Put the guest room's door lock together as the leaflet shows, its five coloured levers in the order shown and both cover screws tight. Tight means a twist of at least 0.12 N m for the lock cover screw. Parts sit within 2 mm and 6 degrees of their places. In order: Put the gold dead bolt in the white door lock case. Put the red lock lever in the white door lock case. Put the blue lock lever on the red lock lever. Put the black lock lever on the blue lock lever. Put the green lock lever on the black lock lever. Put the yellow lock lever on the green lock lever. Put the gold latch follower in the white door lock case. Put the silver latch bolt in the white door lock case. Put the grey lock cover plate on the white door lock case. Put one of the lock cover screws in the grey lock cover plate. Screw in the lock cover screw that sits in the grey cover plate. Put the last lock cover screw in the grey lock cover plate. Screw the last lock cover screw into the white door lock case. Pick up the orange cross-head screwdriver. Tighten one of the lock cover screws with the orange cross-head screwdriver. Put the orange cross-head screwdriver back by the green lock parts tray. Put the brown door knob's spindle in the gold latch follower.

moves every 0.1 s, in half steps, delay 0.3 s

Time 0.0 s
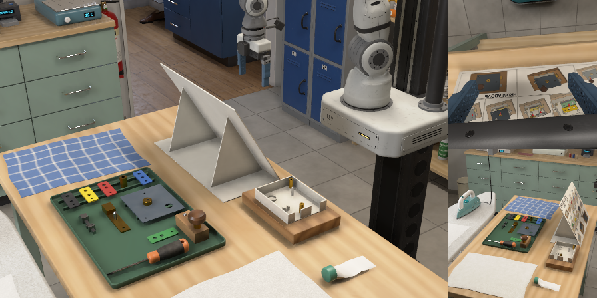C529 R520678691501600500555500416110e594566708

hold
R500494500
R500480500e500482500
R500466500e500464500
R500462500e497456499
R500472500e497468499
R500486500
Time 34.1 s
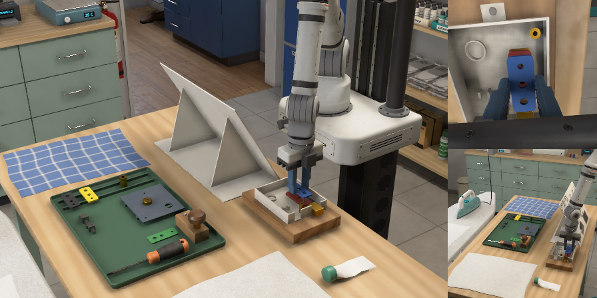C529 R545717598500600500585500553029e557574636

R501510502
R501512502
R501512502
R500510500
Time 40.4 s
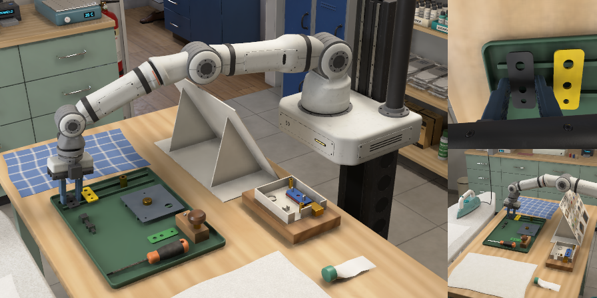C529 R394730608490599493583512554030e482647648

hold
R503474498500506500500
R510444497500514500500
R531410482500530500500
R562398467501544497500
R592410448501556497500
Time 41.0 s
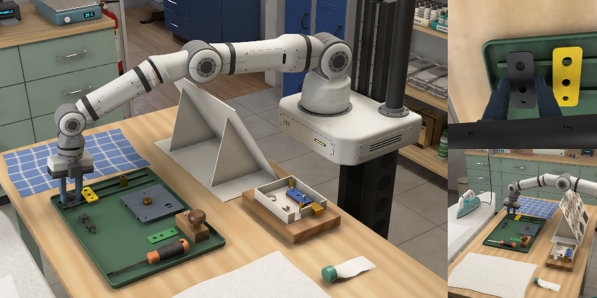C529 R394727608490599493585512551029e482646648

R612438438501564497500
R625466433501572497500
R630482429498578497500
R631492428498584497500
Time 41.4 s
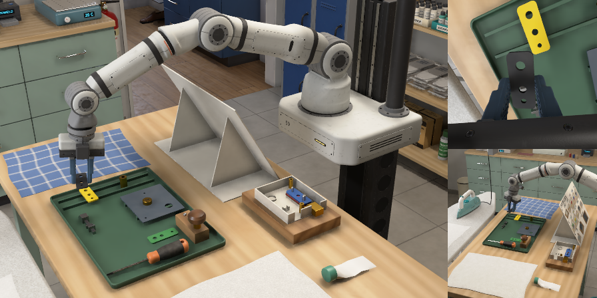C529 R408710600488599497597512522029e490623645

R632496432498588497500
R636500439500590496500
R641500448498592497500
R646500461498594497500
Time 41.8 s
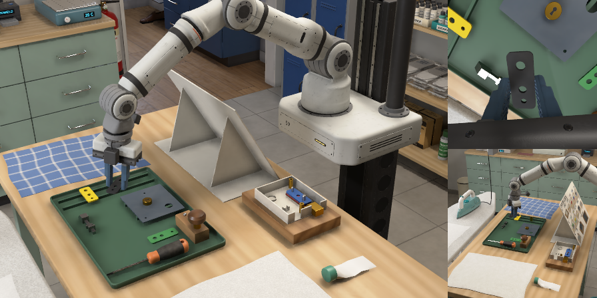C529 R434706586489599503594511467029e504607637

R648500473496596498500
R651500490496596498500
R650500505498594497500
R649498519498592497500
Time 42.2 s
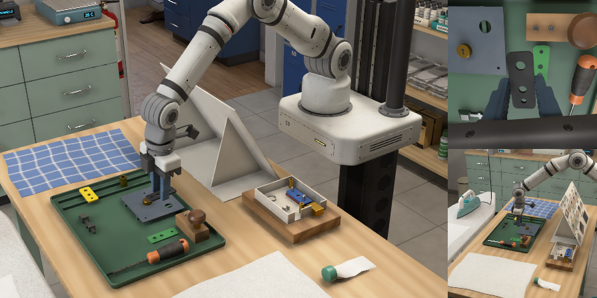C529 R462706577494599508555510417029e517598630

R647498532496590498500
R644500543496586498500
R642500548499582498500
R640502552499576498500
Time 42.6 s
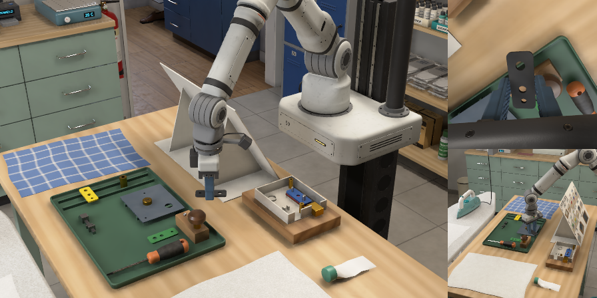C529 R493706579499600508493508401029e531587631

R640508552499572498500
R637518551499564498500
R628528547499556498500
R592540533499540498500
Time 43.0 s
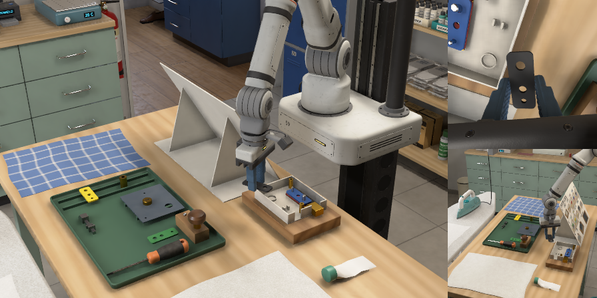C529 R521707589503600506441507419029e545577637

R555544519499524498500
R522532506499512498500
hold
R500500500
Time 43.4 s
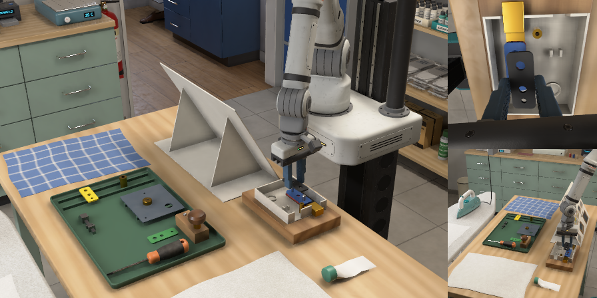C529 R544713598505600504417506444029e555573639

hold
hold
R500502500
R499504503
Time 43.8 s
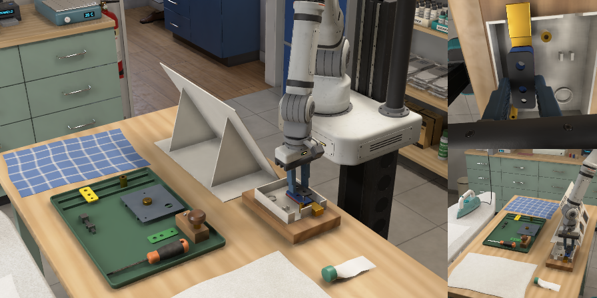C529 R545716598505600503416506447029e555574636

R499506503502500499500
R500508500
R499510498
R500512500
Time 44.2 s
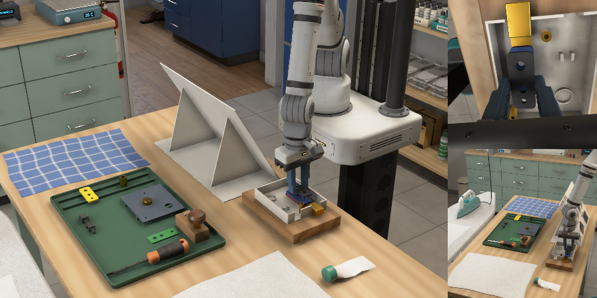C529 R545716599505600504416506447029e555574636

R501512502
R501512502
R501510502
R501510502
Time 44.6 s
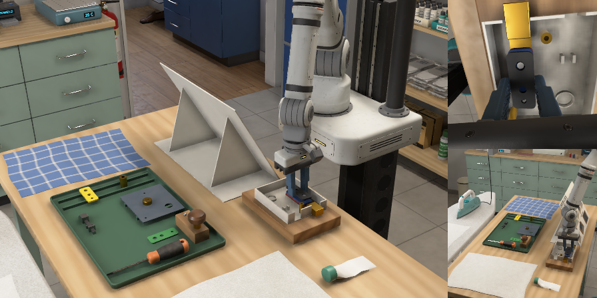C529 R545719598506600504416507447029e554576634

R501508502
R500500500
R500500500500500500500
hold
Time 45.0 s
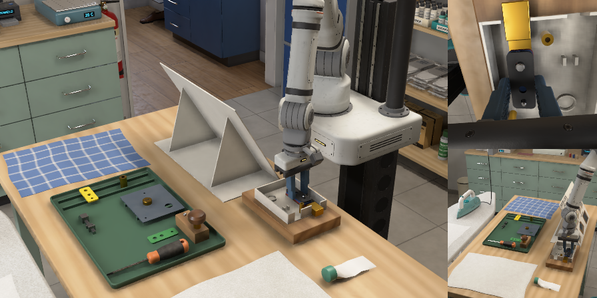C529 R545720598505600504416507447029e554577632

hold
hold
hold
R501500502500500500514
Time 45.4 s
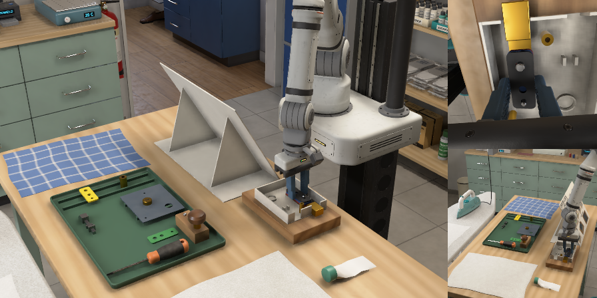C529 R545720598505600504416507447029e554577632

R501500502500500500506
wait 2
R500498500
R500484500
R497462499
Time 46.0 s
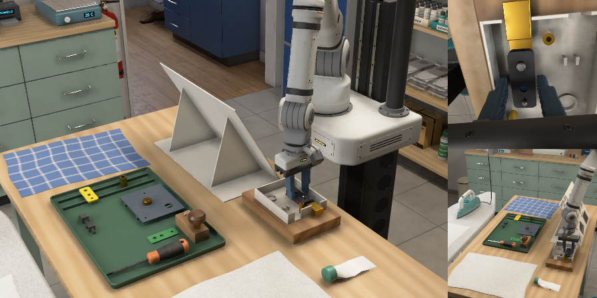C529 R545720599505600504416507447035e554577632

R477438492500488500500
R450420485500474500500
R412430474499460503500
R384450467499450503507
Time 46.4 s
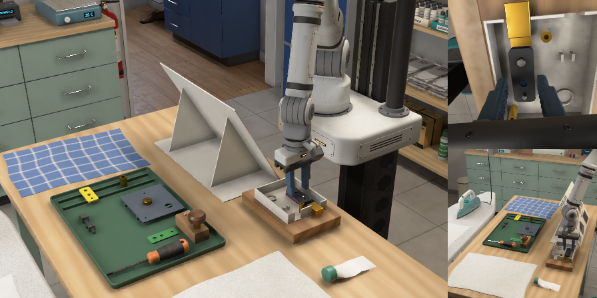C529 R545716598505600504416507446035e555575635

R367474460499438503500
R363488458499432503500
R362496459498426504500
R362498459497424502500
